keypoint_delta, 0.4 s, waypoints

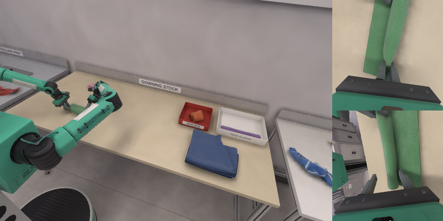R -515 852 1015, -42 72 -55, 22 67 71, 64. L -685 874 1062, 29 95 13, -29 22 -93, 11. Base. Camera 901, 4 62 78, 100 -7 0

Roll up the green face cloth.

R498478489506537524510513541 L511496532482497446480514438 B500500500
